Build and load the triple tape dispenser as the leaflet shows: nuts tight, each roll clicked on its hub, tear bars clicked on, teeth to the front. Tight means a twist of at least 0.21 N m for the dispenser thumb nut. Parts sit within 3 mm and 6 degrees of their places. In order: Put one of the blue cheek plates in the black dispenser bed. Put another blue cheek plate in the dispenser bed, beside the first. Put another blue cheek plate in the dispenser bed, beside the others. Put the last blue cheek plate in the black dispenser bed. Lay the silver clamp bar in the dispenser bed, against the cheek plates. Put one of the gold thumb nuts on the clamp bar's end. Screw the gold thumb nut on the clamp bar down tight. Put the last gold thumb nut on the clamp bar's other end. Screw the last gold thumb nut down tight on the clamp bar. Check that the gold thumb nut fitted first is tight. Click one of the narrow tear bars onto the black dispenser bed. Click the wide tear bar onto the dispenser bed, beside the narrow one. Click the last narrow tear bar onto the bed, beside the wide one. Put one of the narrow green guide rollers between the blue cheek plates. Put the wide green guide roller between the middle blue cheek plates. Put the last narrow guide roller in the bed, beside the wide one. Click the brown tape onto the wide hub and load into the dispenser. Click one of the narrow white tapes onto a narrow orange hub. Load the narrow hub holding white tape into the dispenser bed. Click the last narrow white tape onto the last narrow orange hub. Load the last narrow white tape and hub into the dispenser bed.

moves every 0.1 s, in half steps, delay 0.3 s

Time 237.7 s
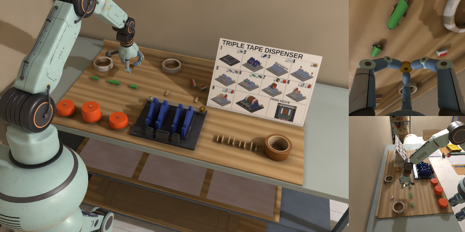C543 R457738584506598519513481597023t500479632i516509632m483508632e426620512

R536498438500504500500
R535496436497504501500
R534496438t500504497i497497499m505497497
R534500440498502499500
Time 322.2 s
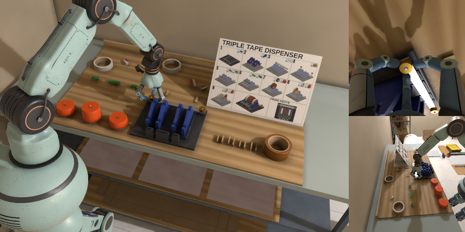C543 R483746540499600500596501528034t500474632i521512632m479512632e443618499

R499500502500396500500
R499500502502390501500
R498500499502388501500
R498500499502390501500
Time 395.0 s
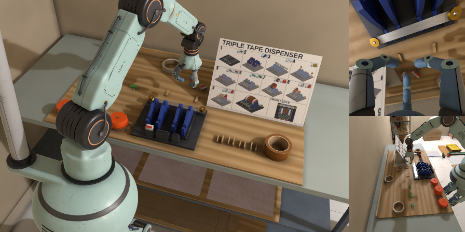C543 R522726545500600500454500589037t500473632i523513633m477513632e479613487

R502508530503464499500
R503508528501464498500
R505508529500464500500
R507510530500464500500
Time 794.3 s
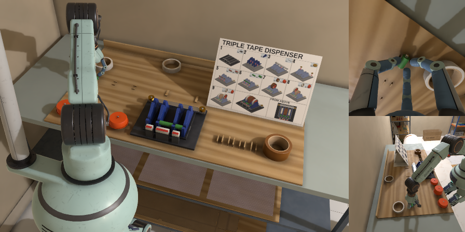C543 R413749584501600500528500596021t500477646i514508644m487508644e428638513

Rt500494501i510506502m489506502
Rt500495500
Rt500497500
Rt500499500i502501500
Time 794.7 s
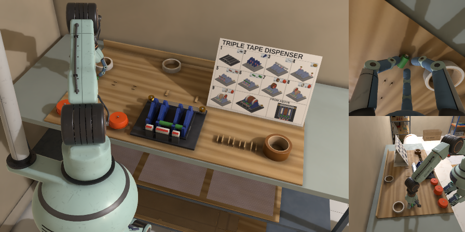C543 R413749585501600500528500596030t500474646i519511646m482511646e428638513

Rm499501500
R500500500504500499500
R500500500512500496500
R501500498515500494500
R501500498509500499500
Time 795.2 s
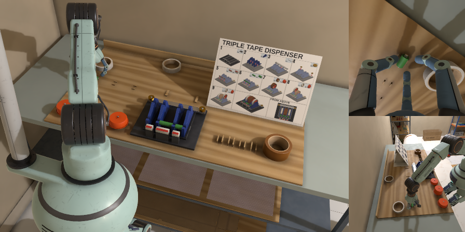C543 R413750585501600500528500596042t500471647i525515646m475514646e428638513

hold
hold
hold
Rt500505500i496498500m504498500
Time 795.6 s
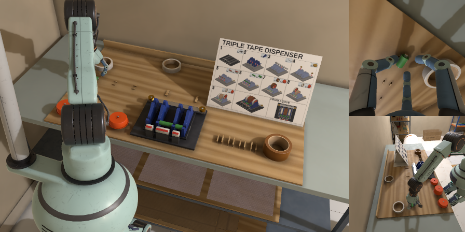C543 R414749585503600508528491596042t500471647i525515646m475515646e428635512

hold
Rt500505500i496498500m504497500
Rt500505500i496497500m504497500
Rt500501500i496497500m504497500
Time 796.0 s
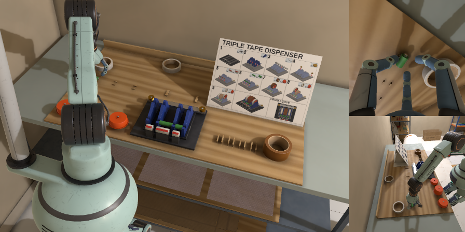C543 R414749585503600508528491596039t500472647i524514646m476514646e428634511

Rt500500499i496497500m504498500
R499502502t500500499i496498500m504498500
Ri496498500m504498500
Rt500500501i496498500m504498500
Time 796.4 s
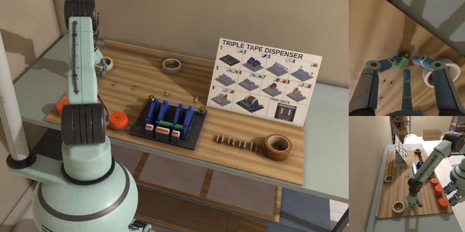C543 R414749585502600508528492596030t500475647i519511646m481511647e428634511

Rt500499500i496498500m504497500
Ri496497500m504497500
Ri496497500m504497500
Ri496497500m505498500
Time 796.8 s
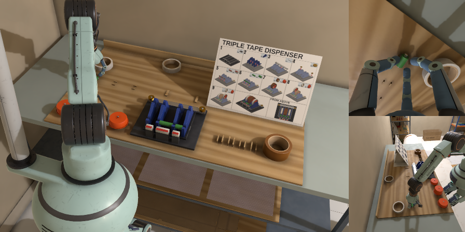C543 R414749585503600508528492596024t500474647i515509647m485509647e428634512

Ri495498500m505498500
Ri495498500m505498500
Ri495498500m505497500
Ri495497500m504497500
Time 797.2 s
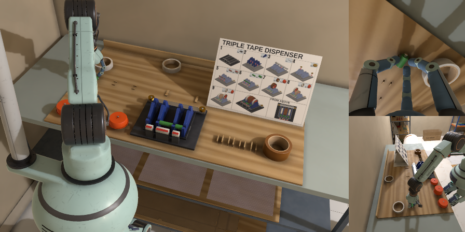C543 R414749585503600508528491596017t500474646i510506647m490506647e428634512

Rt500503499i496497497m504498497
Rt500506498i492495494m508496494
hold
Rt500507498i492495494m509496494
Ri492496495m508497495
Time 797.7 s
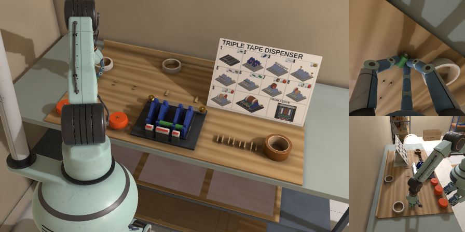C543 R414749585503600508528491596012t500474646i507504648m493503648e428634512

hold
hold
hold
R499502502496500501500
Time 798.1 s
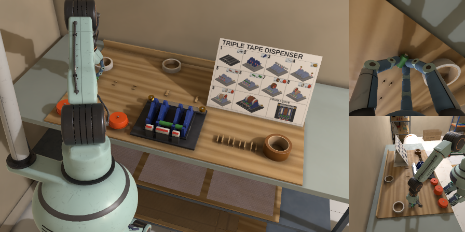C543 R413749585503600508528492596009t500475646i506502645m494501645e428634511

R499502502493500502500
R501502503493500502500t500507498m509497496
R502502501493500502500
R500502500493500502500i491497495
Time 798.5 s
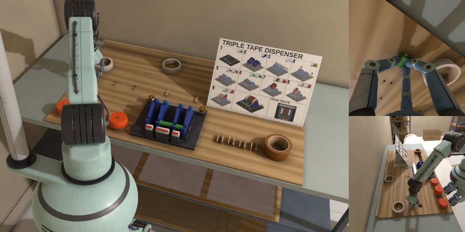C543 R413749585502600507528493596009t500475646i506502645m494501645e428635512

R500504500495500502500
R500502500497500501500m509496495
hold
hold
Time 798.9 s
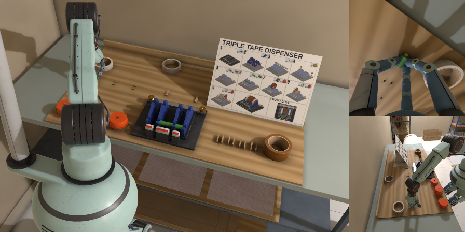C543 R413750585501600501528499596008t500476646i506502646m495502646e428638513

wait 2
R500500500
R500498500
R500496500
R502496501i490496495
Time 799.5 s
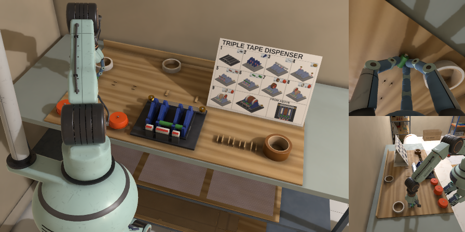C543 R413750585500600500528500596008t500476646i506502646m495502646e428638513

R502496501t500506498
R500494500
R500492500
R500490500t500506498
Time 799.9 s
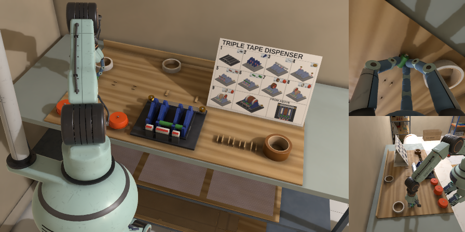C543 R414749585500600500528500596008t500477646i506502646m495502646e429638513

R500490500
R500490500
hold
hold
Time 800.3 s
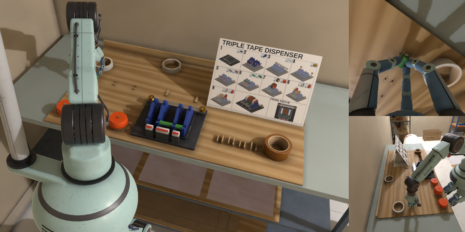C543 R414747585500600500528500596008t500477646i506502646m494502646e429637513

hold
hold
hold
hold
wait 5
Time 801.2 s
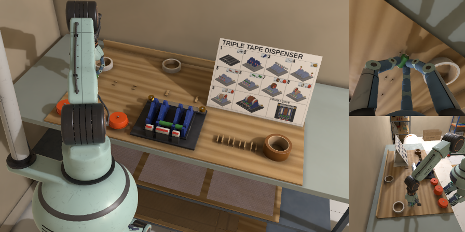C543 R414746585500600500528500596008t500477646i506502646m494502646e429636512

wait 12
R503488497500506500500
R506476494498516499500
R510466491498524499500
R511464487500528500500t500506498
R514464484500530500500
R517470481498530499500m510495494
